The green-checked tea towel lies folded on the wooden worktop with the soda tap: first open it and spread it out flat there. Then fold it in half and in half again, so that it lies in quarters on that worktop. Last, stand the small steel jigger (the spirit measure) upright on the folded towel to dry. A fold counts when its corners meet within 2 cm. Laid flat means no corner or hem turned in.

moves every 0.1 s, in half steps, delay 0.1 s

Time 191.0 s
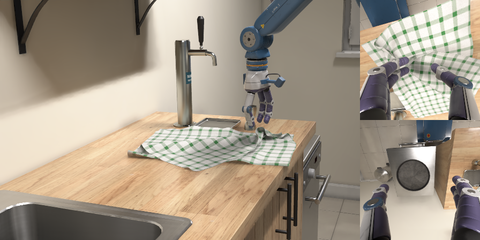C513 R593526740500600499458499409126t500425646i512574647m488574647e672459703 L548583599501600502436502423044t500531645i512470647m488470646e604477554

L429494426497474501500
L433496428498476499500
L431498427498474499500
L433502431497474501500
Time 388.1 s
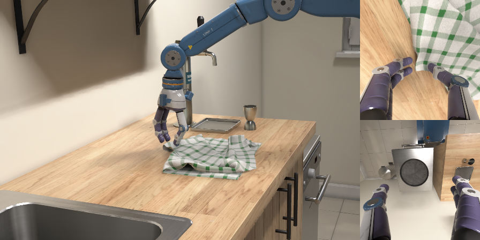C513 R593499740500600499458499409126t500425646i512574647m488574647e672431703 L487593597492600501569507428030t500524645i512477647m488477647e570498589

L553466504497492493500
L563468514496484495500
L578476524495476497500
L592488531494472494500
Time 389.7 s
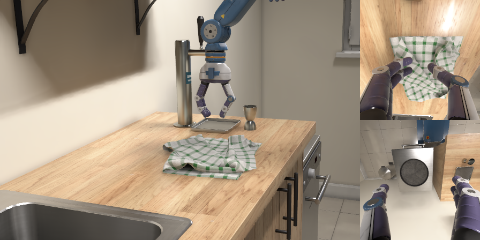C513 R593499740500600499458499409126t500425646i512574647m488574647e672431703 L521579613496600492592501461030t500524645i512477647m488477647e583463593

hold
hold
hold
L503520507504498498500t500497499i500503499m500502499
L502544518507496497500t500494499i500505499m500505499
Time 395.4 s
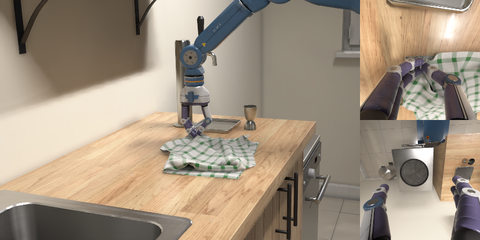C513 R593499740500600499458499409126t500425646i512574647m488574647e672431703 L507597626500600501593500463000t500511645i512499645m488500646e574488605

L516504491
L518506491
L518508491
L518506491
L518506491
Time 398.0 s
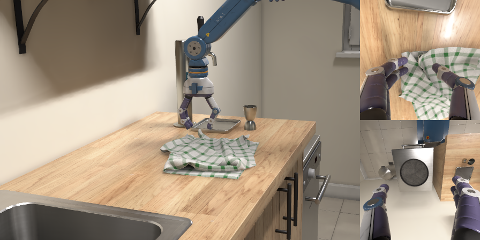C513 R593499740500600499458499409126t500425646i512574647m488574647e672431703 L511589624499600500592501462050t500534645i512467646m488468646e576480603

L568478459492514502500
L576480455492516502500
L579484454492516502500
L576484455489516502500
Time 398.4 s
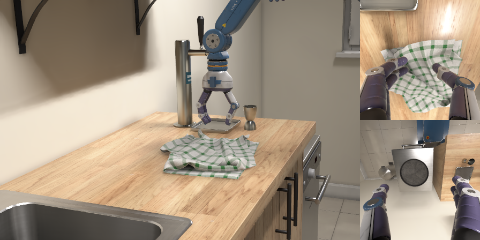C513 R593499740500600499458499409126t500425646i512574647m488574647e672431703 L525585616497600496588500452050t500534645i512467646m488467646e581467596

L571486459490514501500
L557488466493512500500
L533492476
hold
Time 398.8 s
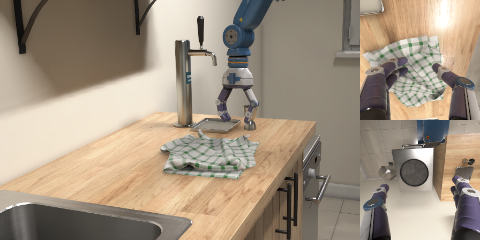C513 R594499740500600499458499409126t500425646i512574647m488574647e672431703 L537583609495600492582499443050t500534645i512467646m488467646e586458589

hold
hold
L506502494498516499500t500495500i500506500m500506500
L507506493499534497500t500489500i500512500m500512500
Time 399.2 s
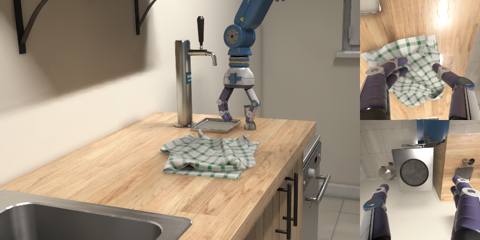C513 R593499740500600499458499409126t500425646i512574647m488574647e672431703 L537583609496600491582498442050t500534645i512467646m488467646e586458588

L507510493501548496500t500491500i500508500m500507500
L506514494502558494500t500494499i500504499m500504499
L506514494502564494500t500497500i500504500m500503500
L506514494502566494500t500494499i500505499m500505499
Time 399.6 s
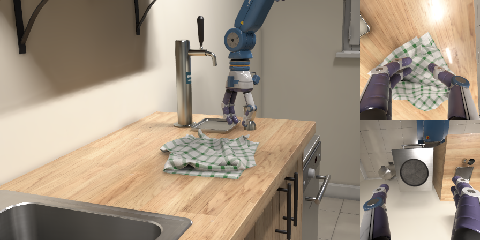C513 R593499740500600499458499409126t500425646i512574647m488574647e672431703 L538586609497600494555497416032t500524645i512476646m488476646e585459587

L509514494502564494500t500487496i500511497m500511497
L509514494501564496500t500498500i500501500m500501500
L507514493502566497500t500493498i500506499m500505499
L507514493502562497500t500506503i500496502m500496502
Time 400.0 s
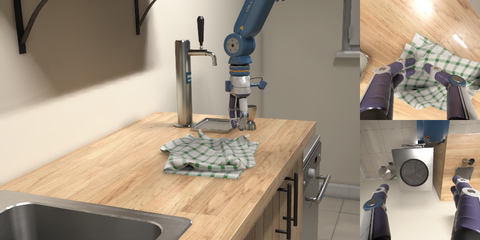C513 R593499740500600499458499409126t500425646i512574647m488574647e672431703 L539589610499600496509497401017t500517643i512482645m488482645e583462587

L507516493502556497500
L506518494501550498500
L504522493501532498500
L504526493500518500500
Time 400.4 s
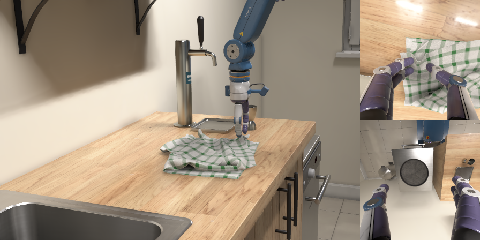C513 R593499740500600499458499409126t500425646i512574647m488574647e672431703 L539593610500600499471499404024t500521646i512480646m488480646e581465586

L506526492
L506520492
L504510493
hold
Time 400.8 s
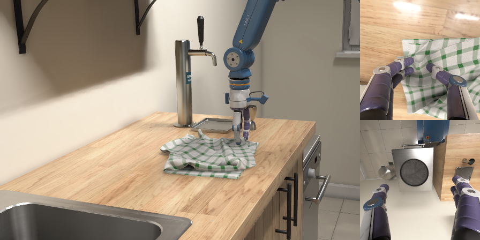C513 R593499740500600499458499409126t500425646i512574647m488574647e672431703 L539599610500600499466499406025t500521646i512479646m488479646e579468588

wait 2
L506496492
Lt500494500i500505500m500504500
L506496494
Lt500494500m500505500
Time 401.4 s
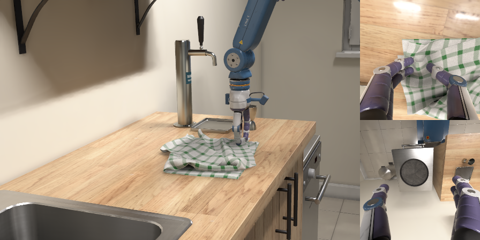C513 R593499740500600499458499409126t500425646i512574647m488574647e672431703 L539599610500600499466499406024t500521646i512480646m488480646e579469588

L507498497t500494500i500505500m500505500
L507498497t500494500i500505500m500505500
L507498497t500494500i500505500m500505500
L507498497t500494500i500505500m500505500
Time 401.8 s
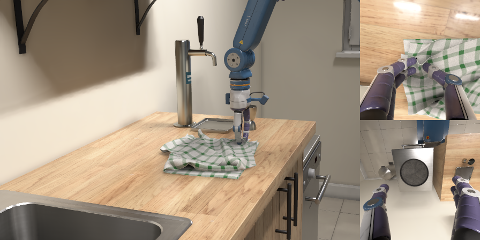C513 R593499740500600499458499409126t500425646i512574647m488574647e672431703 L539599611500600499466499406010t500513646i512486647m488486646e579469589

L507498497t500494500i500505500m500505500
L507498497t500494500i500505500m500505500
L506496499t500494500i500505500m500505500
L507496497t500494499i500506500m500505500
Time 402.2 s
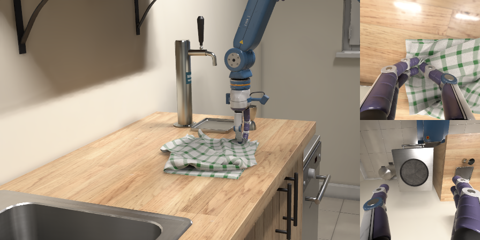C513 R593499740500600499458499409126t500425646i512574647m488574647e672431703 L540599612500600499466499406000t500507646i512491647m488491647e579469590

Lt500497499i500507499m500506500
L506498494i500508498m500507499
Lt500494498i500505498m500504499
Lt500485493i500511495m500509495
Lt500477488i500517492m500515492
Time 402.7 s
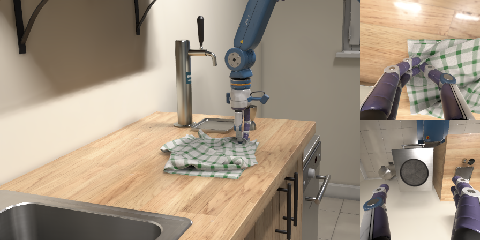C513 R593499740500600499458499409126t500425646i512574647m488574647e672431703 L540599612500600499466499406000t500507647i512492648m488494648e579468591

Lt500472483i500522488m500520489
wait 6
L506494492
L509492490
L514492486
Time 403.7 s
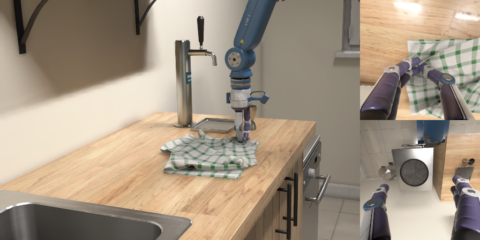C513 R593499740500600499458499409126t500425646i512574647m488574647e672431703 L540598612500600499466499406000t500505647i512493648m488494647e579468591

L518494483
L518494483
L518496483
L520498482498500499500
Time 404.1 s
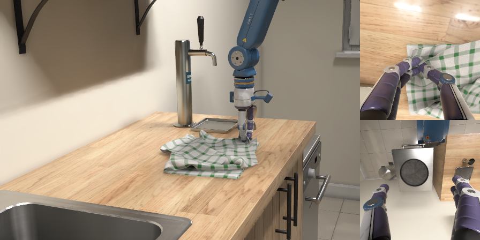C513 R593499740500600499458499409126t500425646i512574647m488574647e672431703 L543597611500600500466499406000t500505647i512493648m488494647e580467589

L521498480
L520498482
L517498485
hold
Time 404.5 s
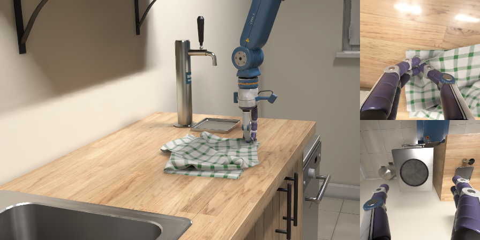C513 R593499740500600499458499409126t500425646i512574647m488574647e672431703 L545598609501600499466500406000t500505647i512493648m488494647e580466586

L509498490
L507498490i500521489
hold
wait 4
Lt500474484m500519490
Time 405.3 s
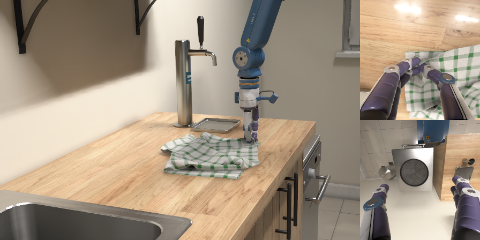C513 R593499740500600499458499409126t500425646i512574647m488574647e672431703 L546598608501600499466500406000t500505647i512493648m488494647e581466585

Lt500483489i500513492m500512493
Lt500501496i500499497m500498498
Lt500513499i500489499m500488500
Lt500515500i500488500m500486500
Lt500515501i500488501m500487501
Lt500506500i500495500m500494500
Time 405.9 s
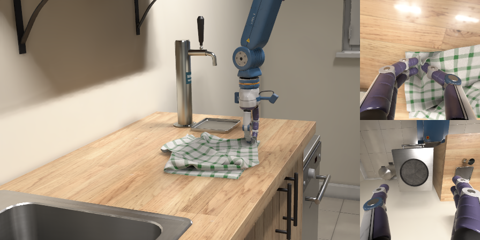C513 R593499740500600499458499409126t500425646i512574647m488574647e672431703 L546598608501600499466500406012t500515645i512486646m488486646e580466585

Lm500499500
Lt500499500
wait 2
L507488490t500513500i500487500m500487500
L507476490t500514500i500486500m500486500
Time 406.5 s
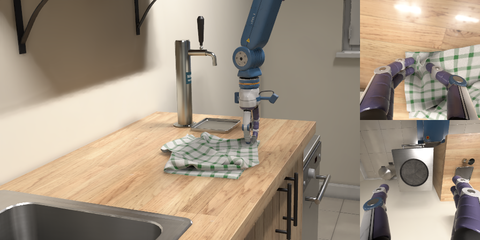C513 R593499740500600499458499409126t500425646i512574647m488574647e672431703 L546598608501600499466500406022t500520645i512481646m488481646e581466585

L504466491499498502500
L502462489499494502500
L494458484498488499500
L486460478498482499500
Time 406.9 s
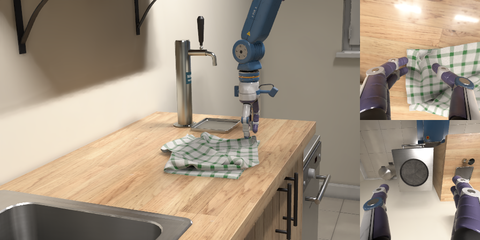C513 R593499740500600499458499409126t500425646i512574647m488574647e672431703 L545592608500600499468499405049t500534645i512468646m488468646e583462582

L481466475500478500500
L481470478499478502500
L492482483497486501500
L501492488
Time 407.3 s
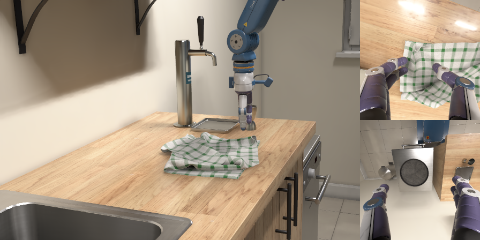C513 R593499740500600499458499409126t500425646i512574647m488574647e672431703 L541585605500600500481500402050t500534645i512467646m488467646e585460577

L506498492
hold
hold
hold
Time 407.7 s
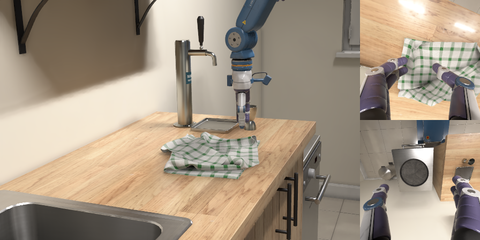C513 R593499740500600499458499409126t500425646i512574647m488574647e672431703 L540584605500600499483499401050t500534645i512467646m488467646e586460577

L500496468501492498500
L489492444502484497500
L480490422503478495500
L476488407504474493500
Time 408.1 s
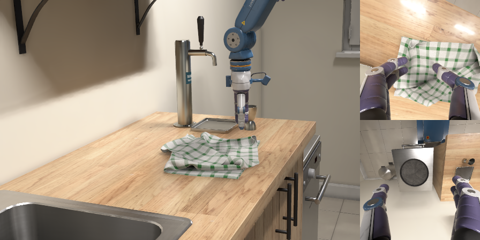C513 R593499740500600499458499409126t500425646i512574647m488574647e672431703 L539584601502600500488501401050t500534645i512467646m488467646e586461570

L477486402504472493500
L475484401504472493500
L477484402503472492500
L477484402503472492500
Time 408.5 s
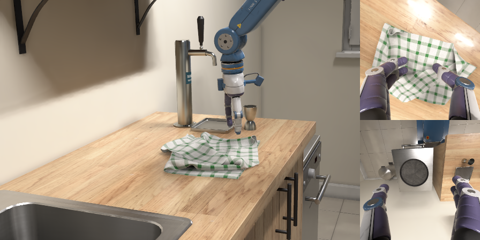C513 R593499740500600499458499409126t500425646i512574647m488574647e672431703 L532582583506600506507506400050t500534645i512467646m488467646e589469551

L477484405503472492500
L478482403503472492500
L484484417502476494500
L490486433502480497500
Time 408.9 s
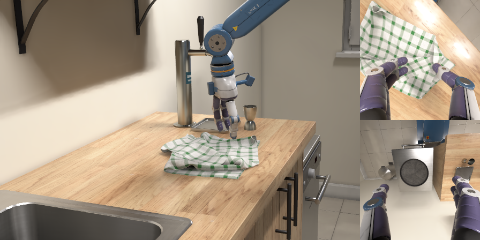C513 R593499740500600499458499409126t500425646i512574647m488574647e672431703 L525580565509599512526509404050t500534645i512467646m488467646e591477541

L500488461501488498500
L508492481
hold
hold
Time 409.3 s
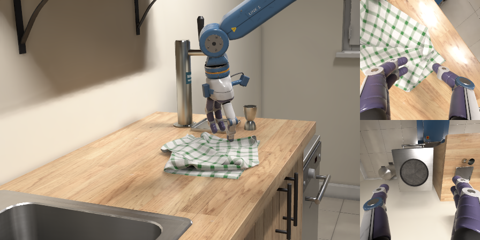C513 R593499740500600499458499409126t500425646i512574647m488574647e672431703 L522579557510598515535510407050t500534645i512467646m488467646e591480539

L515494496496482499500
L517494497492464502500
L520494499488448504500
L520492499487438505500
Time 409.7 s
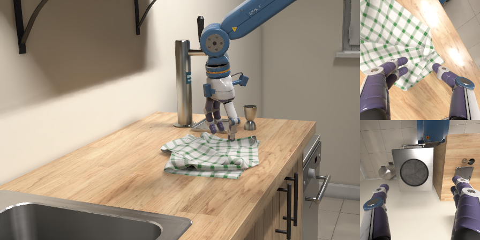C513 R593499740500600499458499409126t500425646i512574647m488574647e672431703 L522579557508599512546508411050t500534645i512467646m488467646e592480538

L521492502487434505500
L521494502487432505500
L521496502487430505500
L519496501487432505500
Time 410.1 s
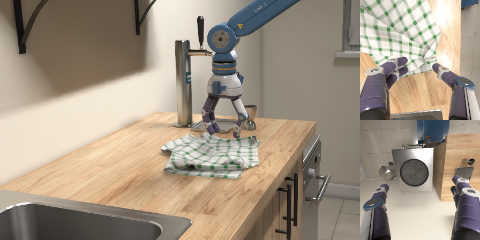C513 R593499740500600499458499409126t500425646i512574647m488574647e672431703 L523579559499600504580503441050t500534645i512467646m488467646e596479535

L519496501486432507500
L519496501486432507500
L521498502487432508500
L523500501488434511500
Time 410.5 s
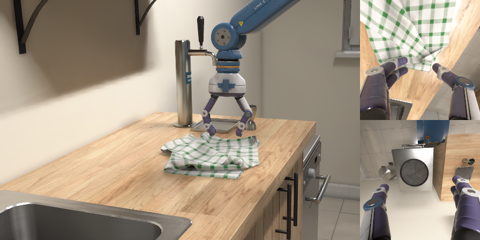C513 R593499740500600499458499409126t500425646i512574647m488574647e672431703 L524579561494600492599505485050t500534645i512467646m488467646e595476537

L529506500486434517500
L530510498487436523500
L530514498488436525500
L532514500488436525500
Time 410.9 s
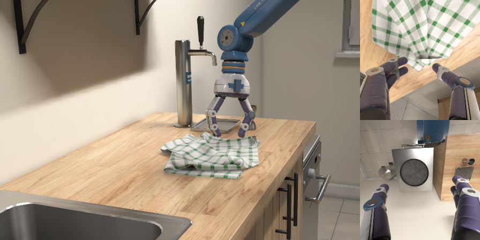C513 R593499740500600499458499409126t500425646i512574647m488574647e672431703 L526581562488597479594518530050t500534645i512467646m488467646e593474540

L532514500486436524500
L529514500486436524500
L528516502487436527500
L528516502487438527500
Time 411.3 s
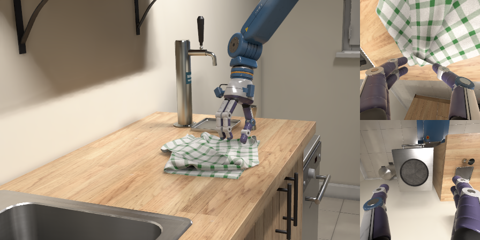C513 R593499740500600499458499409126t500425646i512574647m488574647e672431703 L530584564484592464567537565050t500534645i512467646m488467646e589471550

L524516500489444524500
L518518498491452520500
L513522495494468513500
L509524490497484505500
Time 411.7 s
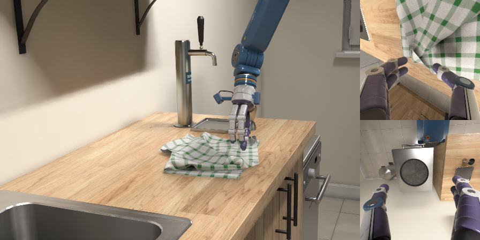C513 R593499740500600499458499409126t500425646i512574647m488574647e672431703 L534589565485585450529552580050t500534645i512467646m488467646e582470565

L507524486499494502500
L505520482
L506512477
L502504475
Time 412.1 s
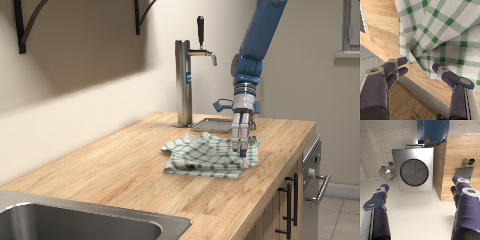C513 R593499740500600499458499409126t500425646i512574647m488574647e672431703 L534594564487584448522554581050t500534645i512467646m488467646e579473569

L502500472
L503498471
L501496469
L501496469
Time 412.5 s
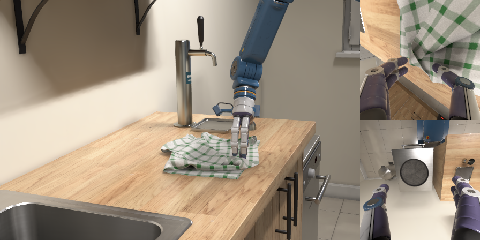C513 R593499740500600499458499409126t500425646i512574647m488574647e672431703 L533595560487584448522554582050t500534645i512467646m488467646e579475564

L501496469
L501496469
L501494469
L501494469
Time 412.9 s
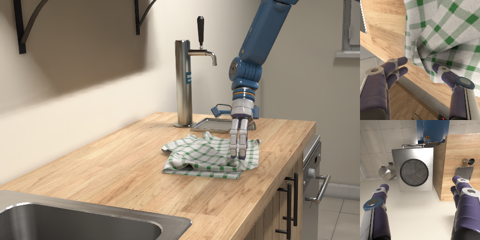C513 R593499740500600499458499409126t500425646i512574647m488574647e672431703 L532595555486584448522554582050t500534645i512467646m488467646e581477559

L503496471
L503496471
L503496473
L505496479
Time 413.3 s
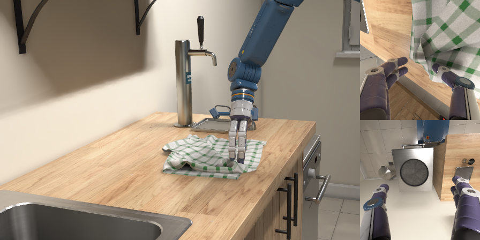C513 R593499740500600499458499409126t500425646i512574647m488574647e672431703 L530595551486584448522554582050t500534645i512467646m488467646e582478554

L506494484
hold
hold
hold
